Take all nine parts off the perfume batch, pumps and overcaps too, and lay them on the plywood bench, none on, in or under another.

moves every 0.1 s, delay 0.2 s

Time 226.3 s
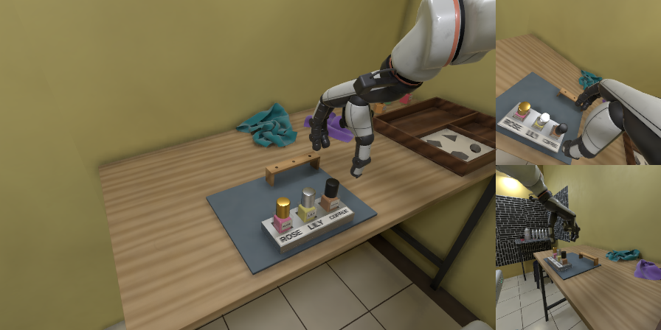C535 R541588379500600500457500590088t522512677i533621678m509623678r486557594l470556584e588498255

Rt500503500i500497500m500498500r500500499
Rt500515499i500491500m500494499r500500496l500500497
Rt500501500i500499500m500499500r500500501l500499500
Rt499499500i500501500r500500502l500500501
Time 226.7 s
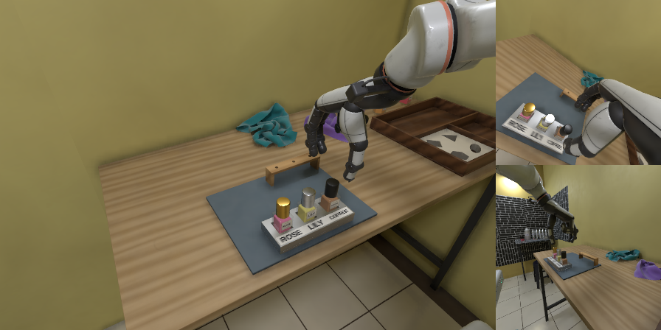C535 R539589378500600500457500590079t522516677i533615678m508618678r486557593l470556584e589499255

R501502500m500499500r500500502
R502505500i500499500m501500500
R504510500t500505500i500495500m500495500
R505514500m500495500
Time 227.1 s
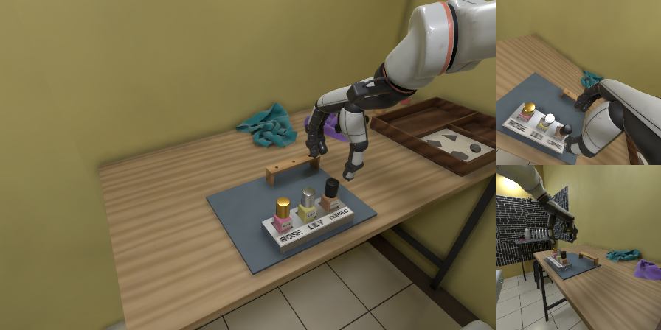C535 R539590378500600500457500590075t521518677i533614678m509616678r486557594l470556585e589499255

R504516499t500505500i500495500m500495500
R504516499t500504500i500495500m500495500
R504517499t500504500i500495500m500495500
R503516500t500504500i500495500m500495500
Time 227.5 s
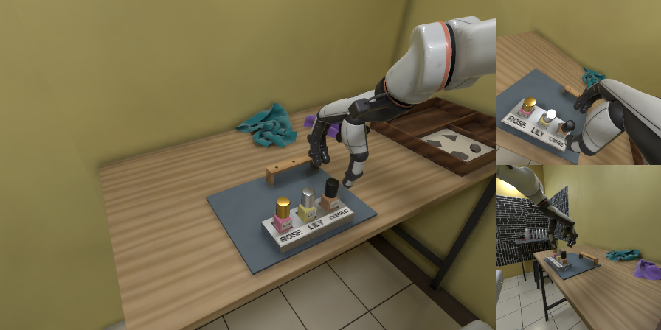C535 R541596378500600499457500590064t521524677i533608678m509610678r486557594l470556585e588498256

R502516500t500504500i500495500m500495500
R501516500t500505500i500495500m500495500
R501514499t500505500i500496500m500495500
R500510499t500505500m500496500
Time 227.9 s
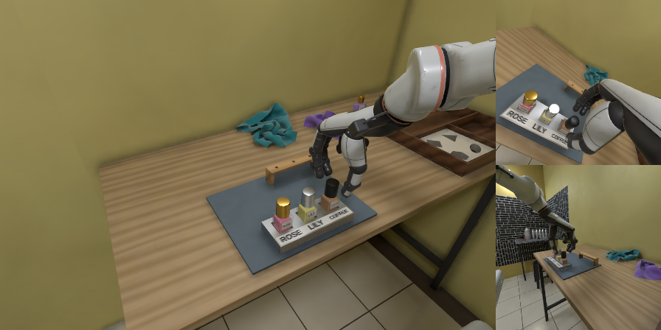C535 R542603378500600499457500590053t521529677i533602678m509603678r486557594l470556585e587498258

R500504500t500509498i500496499m500496499r500500498l501500499
Rt500502500i501500500m500499500r500501500l501500500
Ri500501500r500500501
Rr500500501l500500501
